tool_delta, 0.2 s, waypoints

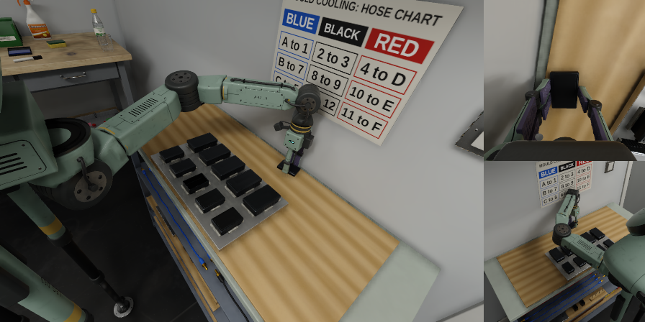R 208 511 589, 0 100 0, -61 0 -79, 47. Base. Camera 1392, 5 65 76, 100 -7 0

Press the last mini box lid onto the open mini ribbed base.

R499501484500500499491 B500500500
